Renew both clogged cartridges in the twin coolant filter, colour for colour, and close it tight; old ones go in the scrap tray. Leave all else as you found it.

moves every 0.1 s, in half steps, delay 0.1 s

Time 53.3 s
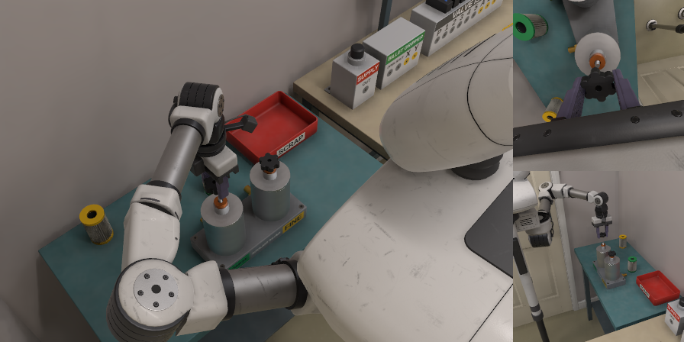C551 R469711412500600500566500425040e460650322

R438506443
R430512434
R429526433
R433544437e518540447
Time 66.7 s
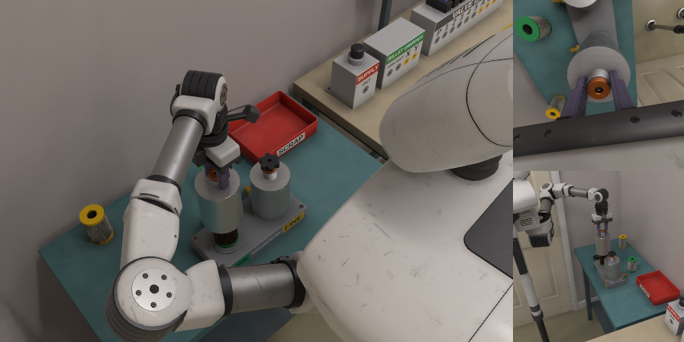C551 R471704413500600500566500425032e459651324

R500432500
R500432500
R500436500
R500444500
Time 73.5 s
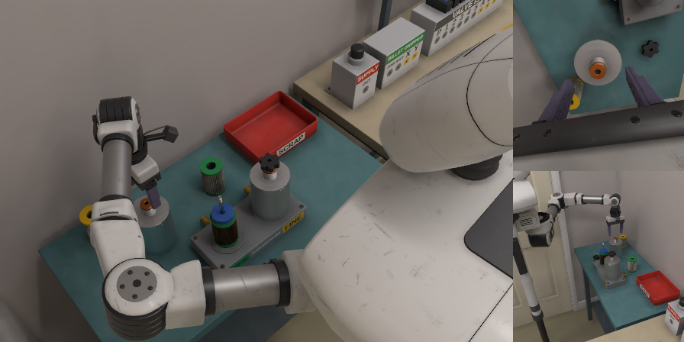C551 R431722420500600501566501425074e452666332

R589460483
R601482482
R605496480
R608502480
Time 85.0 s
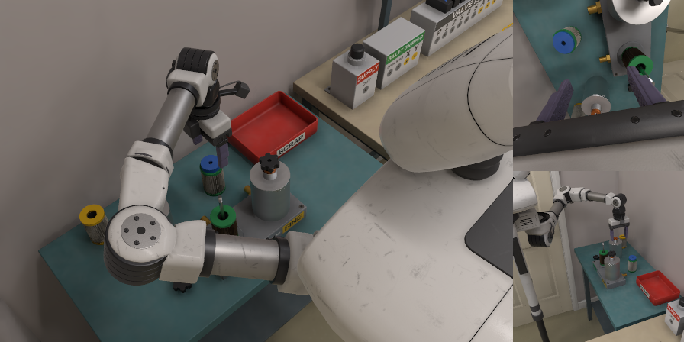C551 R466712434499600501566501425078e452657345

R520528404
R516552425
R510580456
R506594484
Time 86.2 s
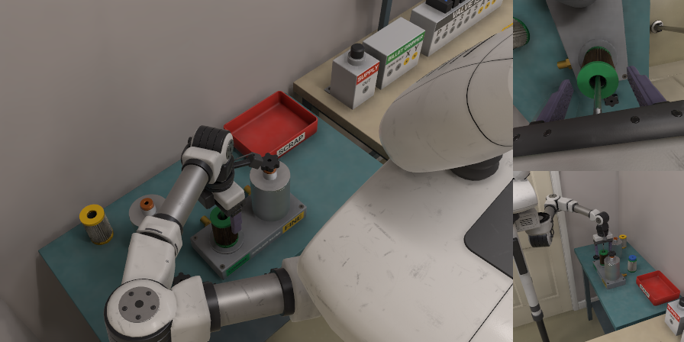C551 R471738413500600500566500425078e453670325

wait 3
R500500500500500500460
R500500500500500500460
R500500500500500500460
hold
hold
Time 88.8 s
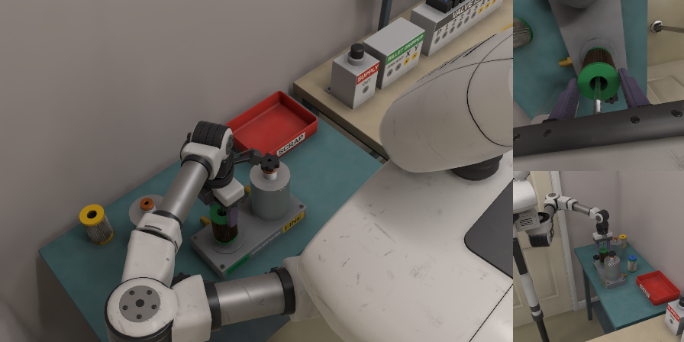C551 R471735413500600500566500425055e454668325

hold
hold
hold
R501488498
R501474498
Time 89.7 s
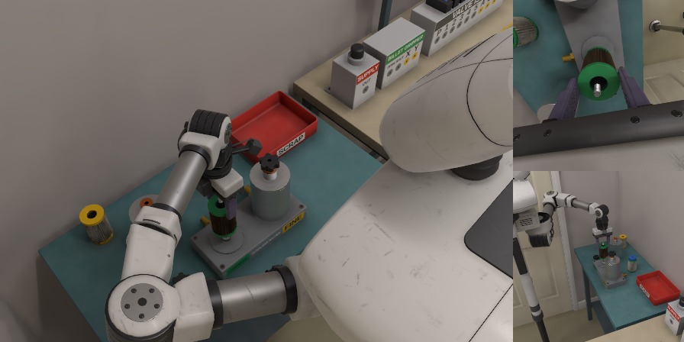C551 R471726413500600501566501425055e455663324

R502392501e512458502
R502390504
R504392508
R507400519
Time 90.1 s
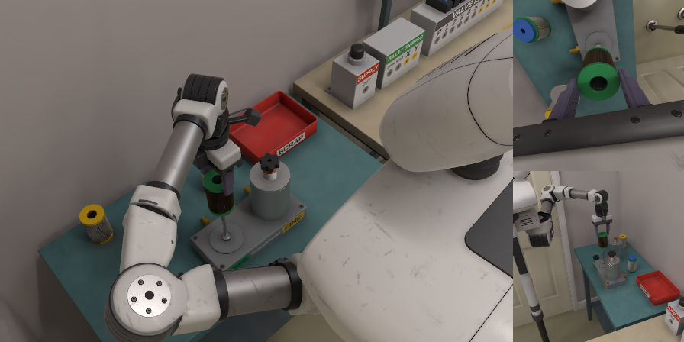C551 R471704413500600501566501425055e458654324

R520432548
R531470578
R539498600e490480606
R539506606e492488613
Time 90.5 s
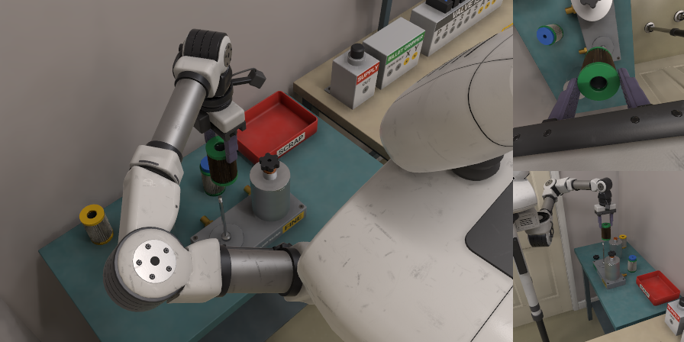C551 R475690422500600500566500425055e458645335

R541510604
R539510603e498508612
R539512603e496528614
R541512604e506526614
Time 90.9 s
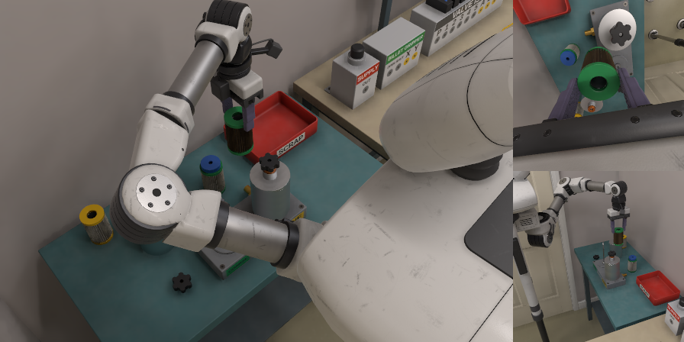C551 R482691441500600500566500425055e457643358

R541512604
R541510604
R539508603
R538508602
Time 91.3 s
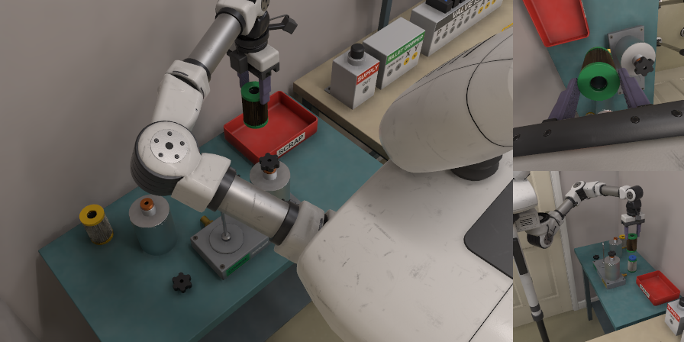C551 R490694462500600500566500425055e460647380

R539510603
R539514603
R539526600
R536540595
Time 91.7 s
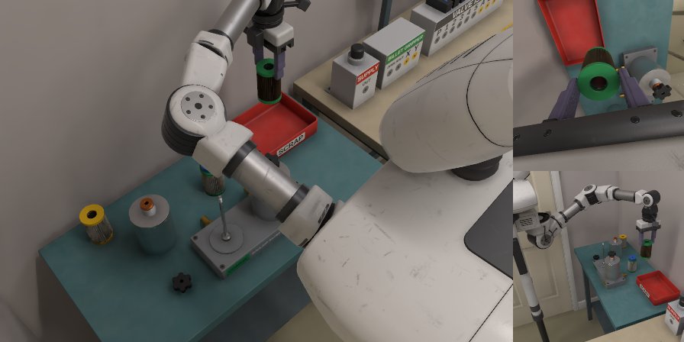C551 R498696485500600500566500425055e469648401

R531560585
R526576571
R518592554
R512602536
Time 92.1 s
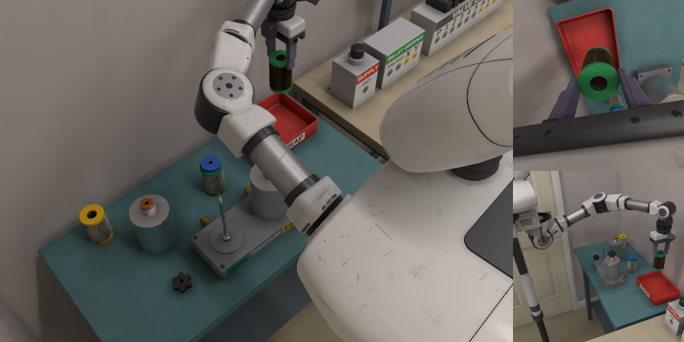C551 R505707503500600500566500425055e480656417

R505608519
R501610508
R499604502
R498594499
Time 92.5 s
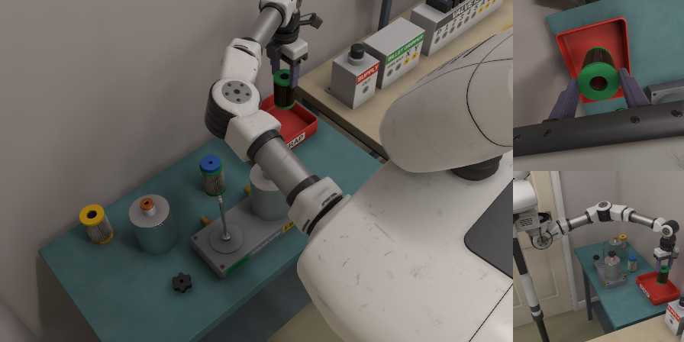C551 R507728508500600500566500425055e481666421

R500574497
R500554497
R498534499
R500524500
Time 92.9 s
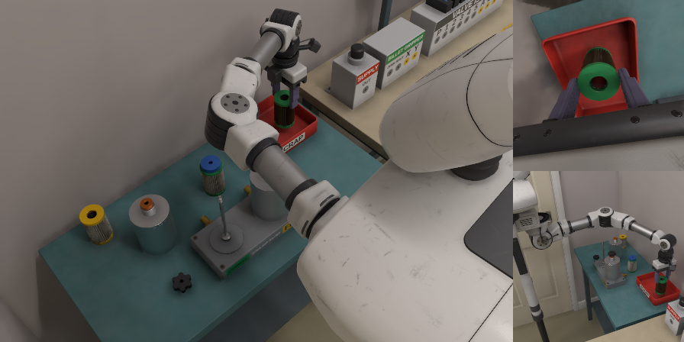C551 R507744508500600500566500425055e480674422

R500516500
R500512500
R500506500
R500502500
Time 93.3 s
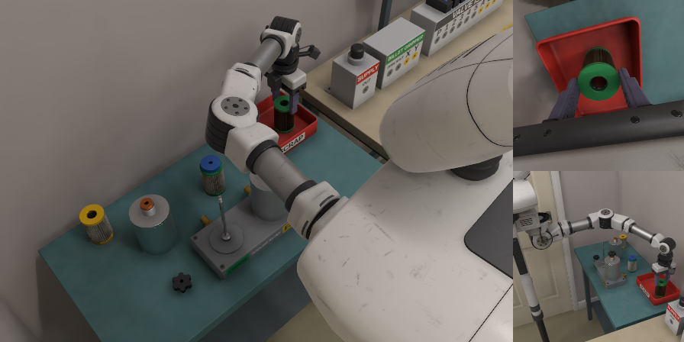C551 R507748508500600500566500425055e480676422

hold
hold
R500502500
R500506500
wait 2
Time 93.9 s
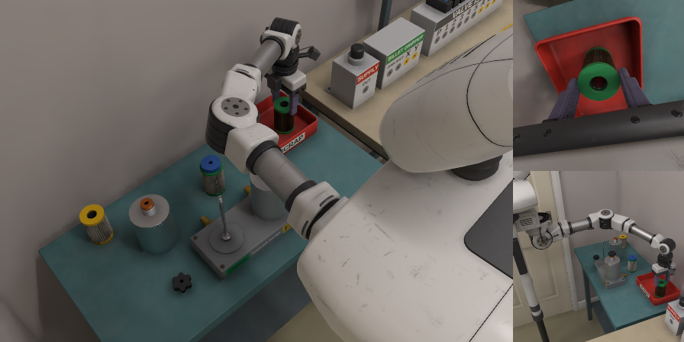C551 R507749508500600500566500425055e480676422

hold
R500504500
R500506500
hold
hold
R500506500500500500523
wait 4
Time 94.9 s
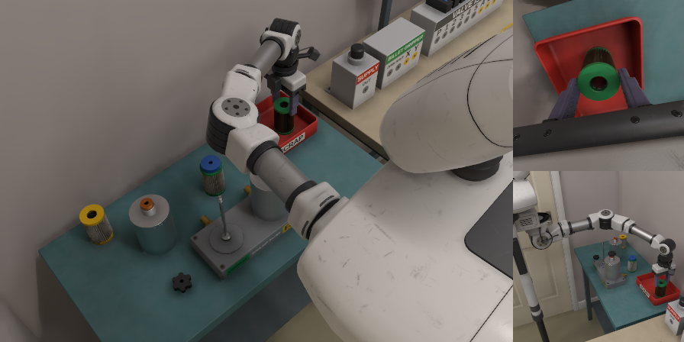C551 R506749508500600500566500425055e480677423

hold
hold
hold
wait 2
R500490500
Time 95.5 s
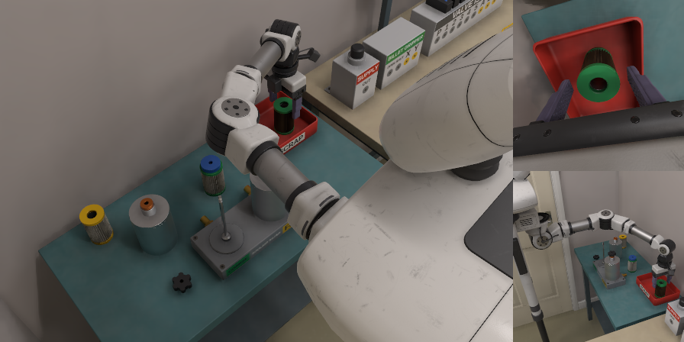C551 R507750508500600500566500425078e480677422

R500478500
R500458500
R497442495
R480432478
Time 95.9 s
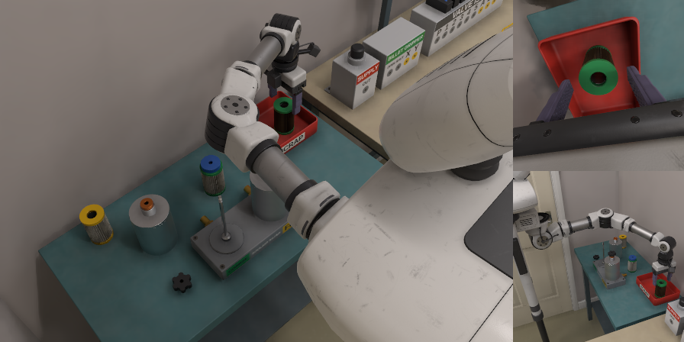C551 R506744508500600500566500425078e480675422

R461438460
R442460439
R431484427
R425498422
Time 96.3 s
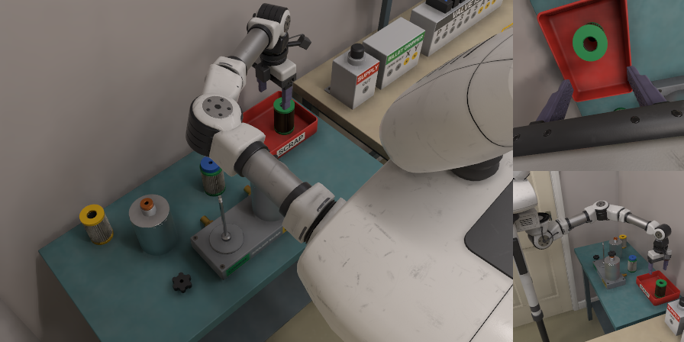C551 R498734498500600501566501425078e473667414

R425500422
R425500422
R426502420
R425500422
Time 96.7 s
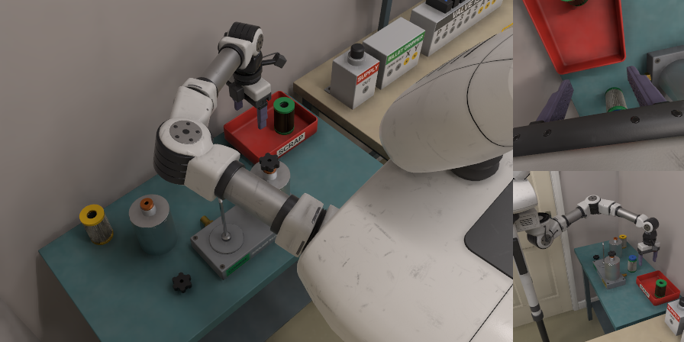C551 R483734482500600501566501425078e461665397

R425500422
R425500422
R428504424
R440528437
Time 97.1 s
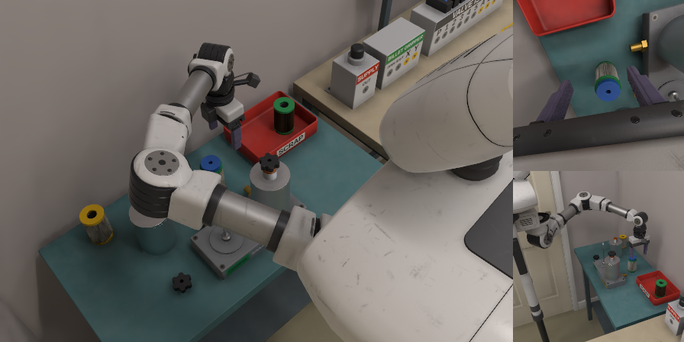C551 R468734466500600501566501425078e454663380

R459552455
R480564478
R492558494
R498542499
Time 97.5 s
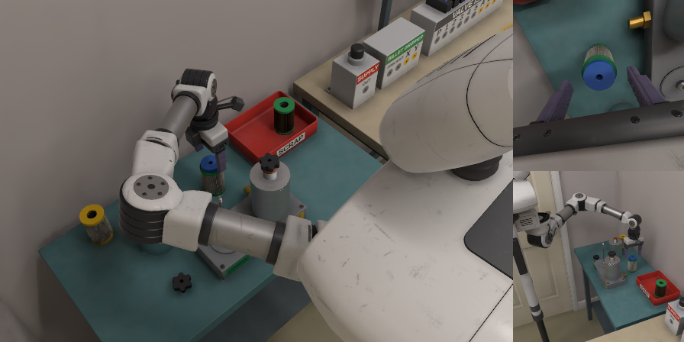C551 R461743458500600500566500425078e451666370

R500528500
R500518500
R500516500
hold
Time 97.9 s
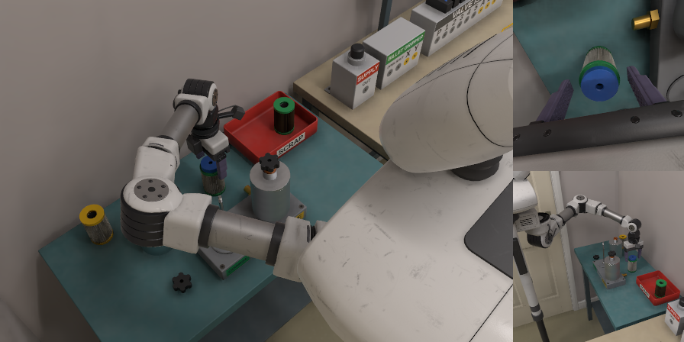C551 R461749458500600500566500425078e451669371

hold
R500500500
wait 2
R500500500500500500460
R501500498500500500460
R501500498500500500460
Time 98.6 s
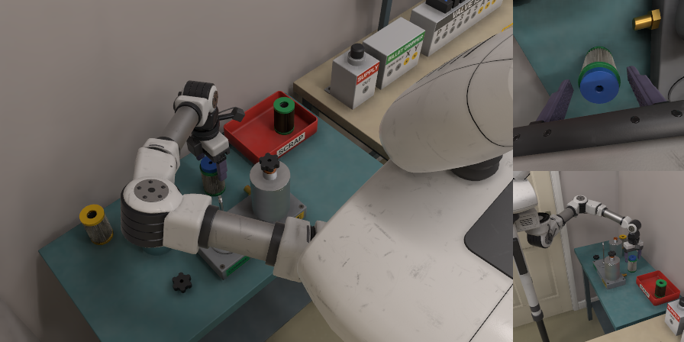C551 R461750458500600500566500425078e451670371

hold
R500500500500500500460
R500500500500500500460
R500500500500500500490
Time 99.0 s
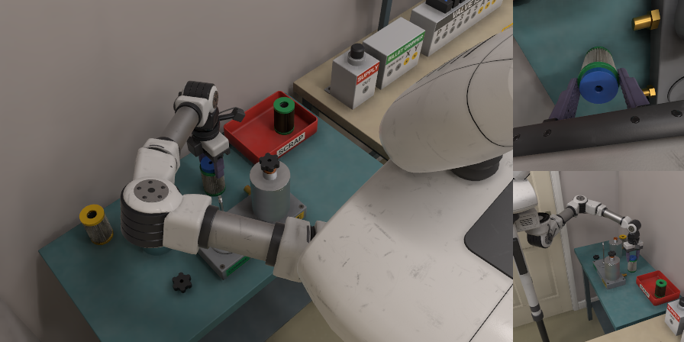C551 R461750458500600500566500425054e451670371

R500500500500500500490
R500500500500500500490
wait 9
R500494500
R500484500
R500468500
R498454499
R498438499
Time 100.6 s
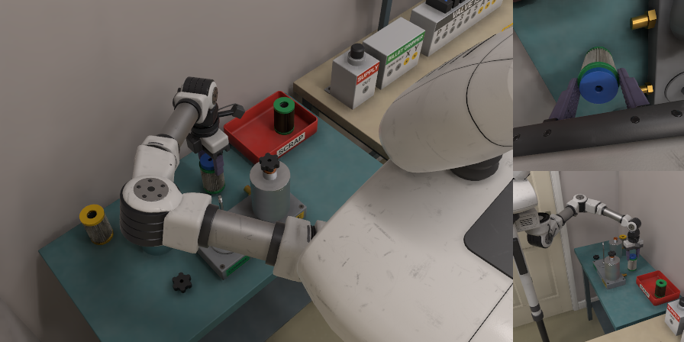C551 R461746458500600500566500425054e451668370

R500426500
R500416500
R499410502e508464494
R499408502
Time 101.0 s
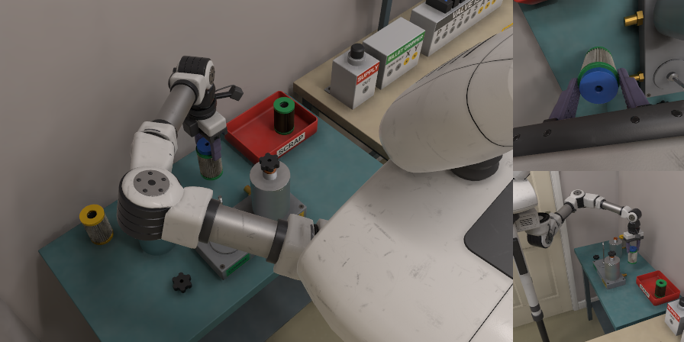C551 R461733457500600500566500425054e452661369

R500408500
R501408498
R503408497
R503408490e509470492
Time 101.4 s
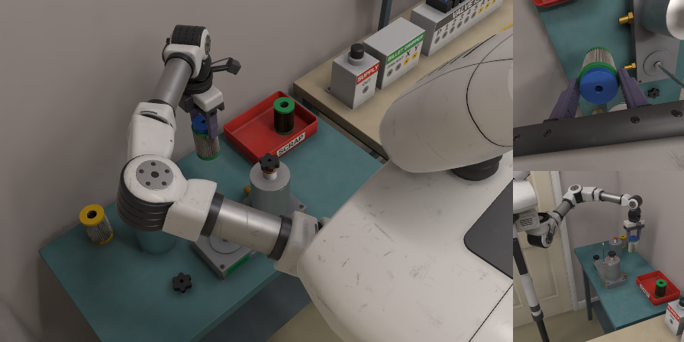C551 R461712457500600500566500425054e454653367

R504412480e501488483
R508420462e500488469
R512430445e503480453
R516446428
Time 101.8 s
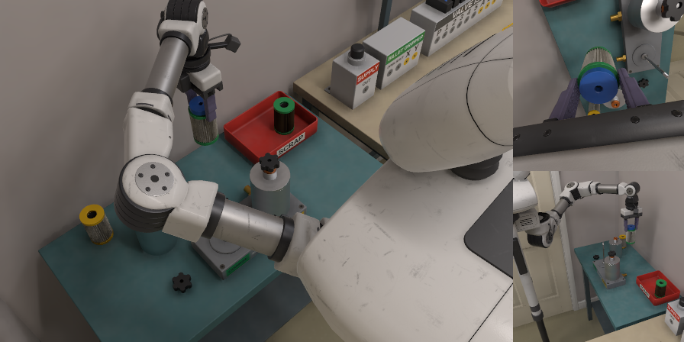C551 R462695452500600501566501425054e455649364

R519462417
R519480412
R519492409
R517500408
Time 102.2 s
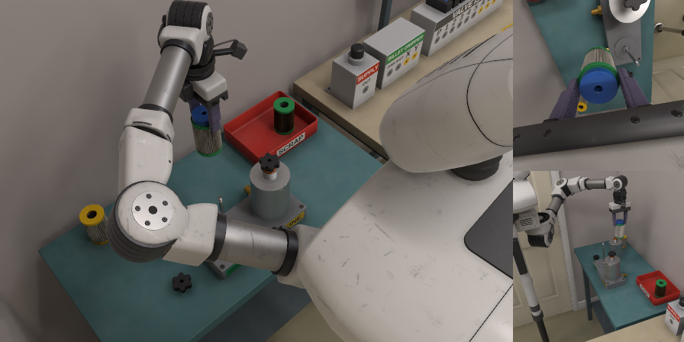C551 R466688436499600501566501425054e456645349

R519502409e509510414
R518508416
R513516428
R508530452
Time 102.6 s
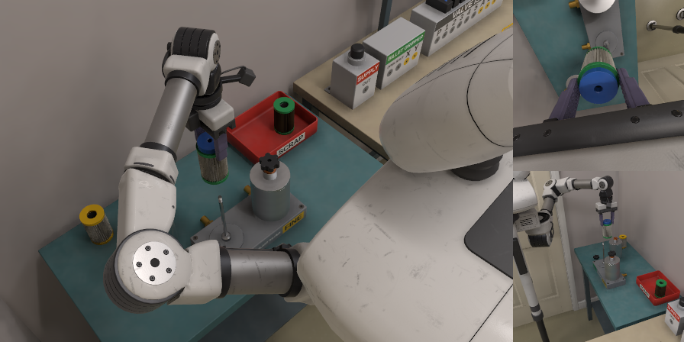C551 R470689418499600501566501425054e459646332

R506538474
R504534493
R501522498
R500510500
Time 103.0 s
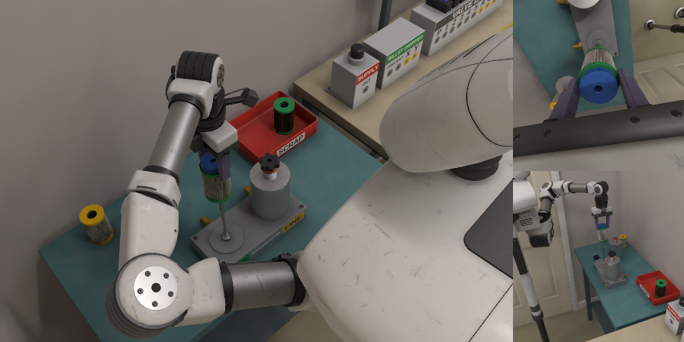C551 R471696413500600500566500425054e460649325

R500504500
R500500500
hold
hold
R500504500
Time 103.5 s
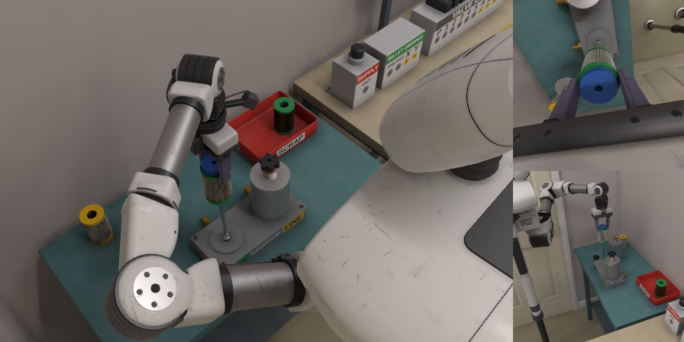C551 R471697413500600500566500425054e459650325

R500512500
R500522500
R500532500
R501542498
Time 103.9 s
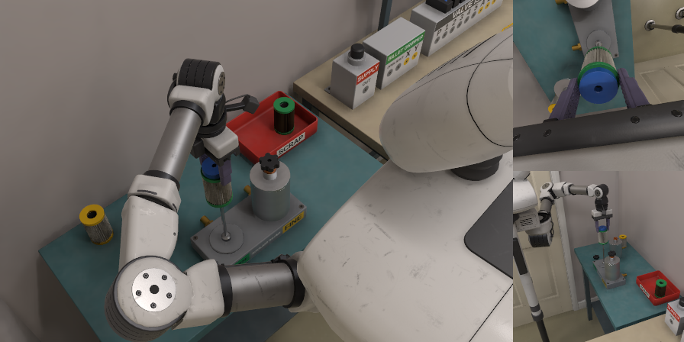C551 R471700413500600500566500425054e459651324

R501550498e490526499
R502554501
R502554501
R500550500
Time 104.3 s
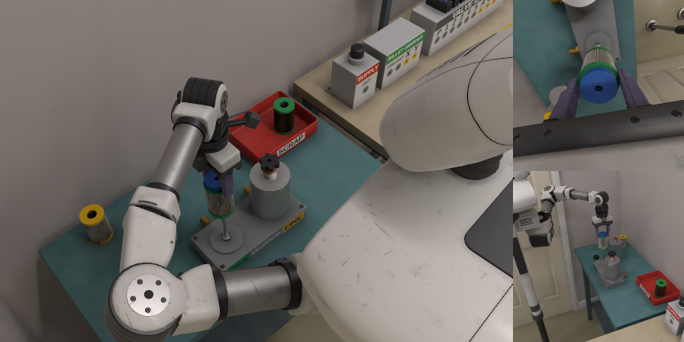C551 R471711413500600500566500425054e457655324

R501544498
R501534498
R500524500
R500514500
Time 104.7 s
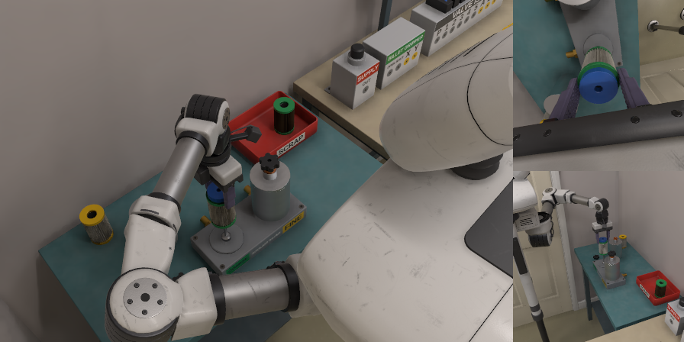C551 R471719413500600500566500425054e456659324

R500510500
R500508500
R500508500
R500506500
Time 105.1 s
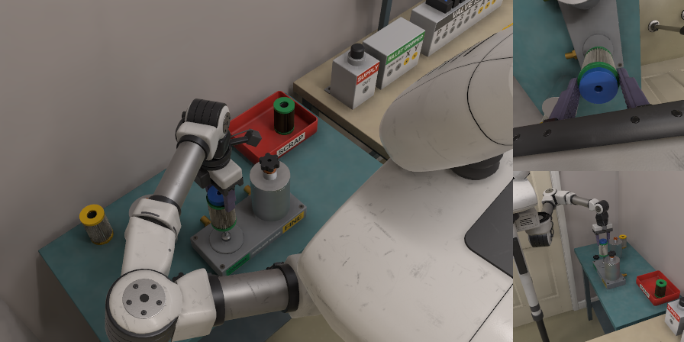C551 R471722413500600500566500425054e456660324

R500506500
R500508500
R500508500
R500508500
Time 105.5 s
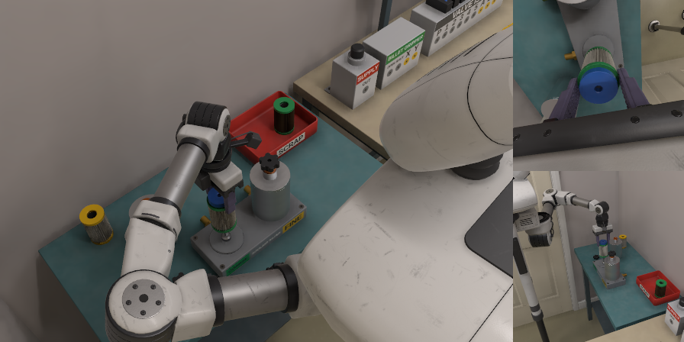C551 R471723413500600500566500425054e456661324

R500506500
hold
hold
hold
R500504500
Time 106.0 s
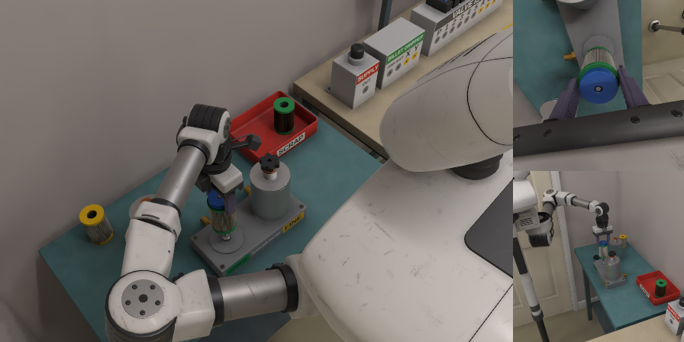C551 R471724413500600500566500425054e455662325

R500510500
R500520500
R500530500
R500536500
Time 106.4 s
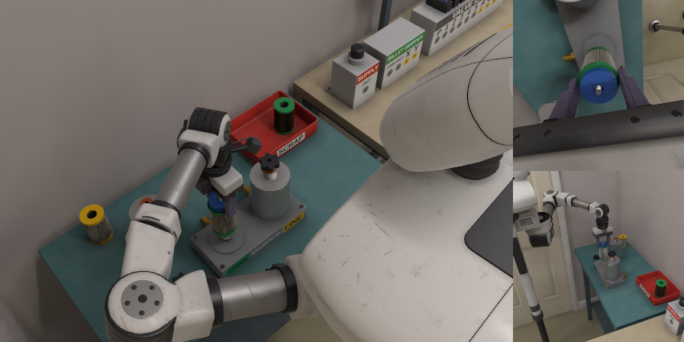C551 R471727413500600500566500425054e455662325

R500536500e495524503
R500528500
R500520500
R500512500
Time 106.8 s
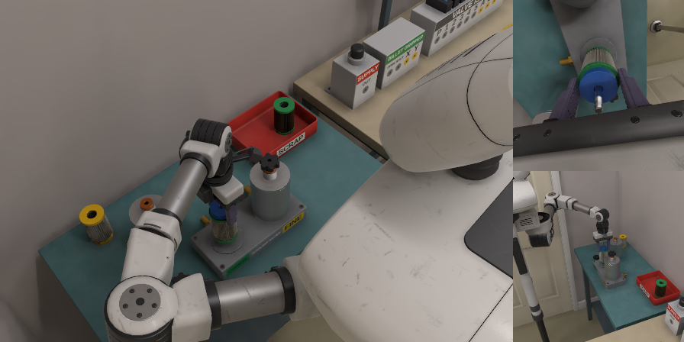C551 R471734413500600500566500425054e454667325

R500508500
R500508500
R500508500
R500508500
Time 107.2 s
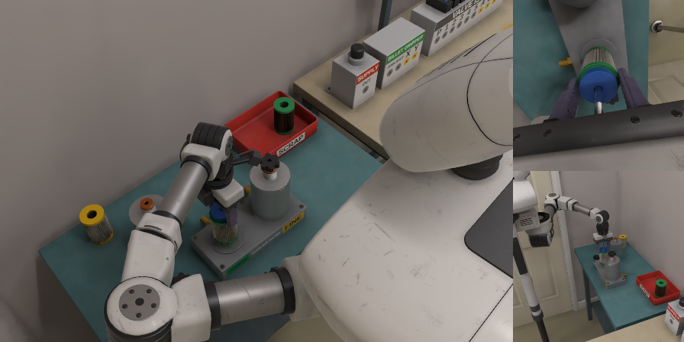C551 R471736413500600500566500425054e454668325

R501506498
R500508500
R500508500
R500508500
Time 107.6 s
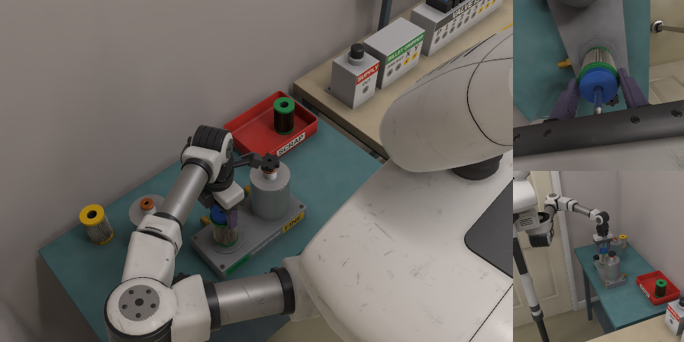C551 R471738413500600500566500425054e454668325

R500506500
hold
hold
R500504500500500500516
hold
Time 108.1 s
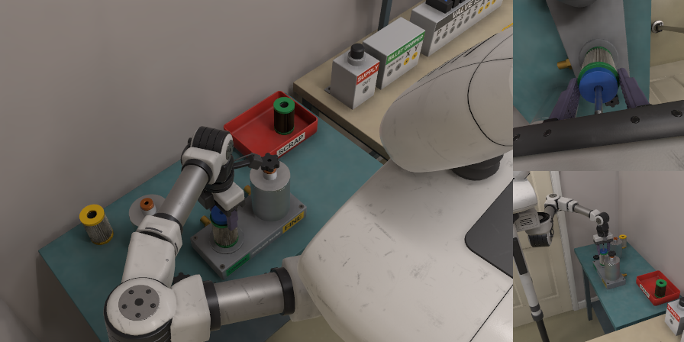C551 R471739413500600500566500425054e453669326

hold
hold
hold
hold
hold
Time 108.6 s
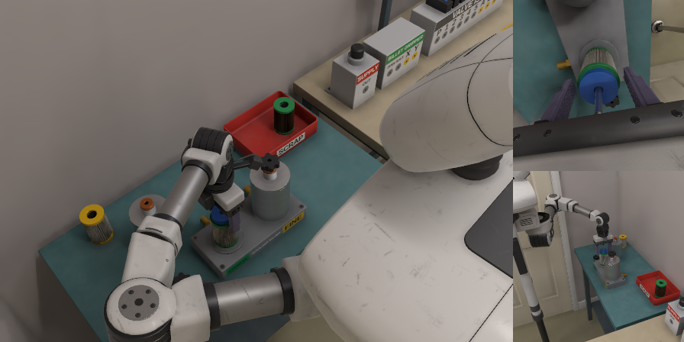C551 R471739413500600500566500425070e453669326

hold
R500490500
R500476500
R500454500
R498434499
R498412499
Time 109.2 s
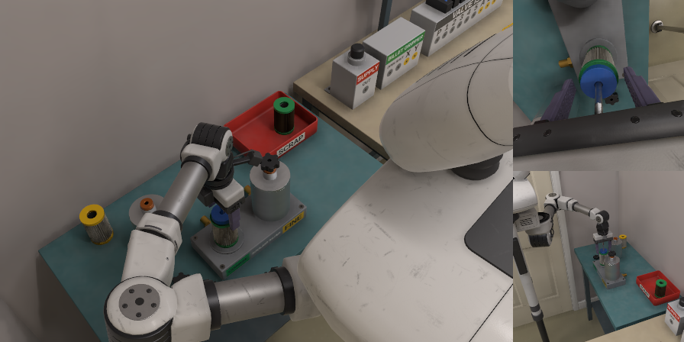C551 R471736413500600500566500425070e454667325

R494400501
R472408505e510468498
R443430510
R413464516
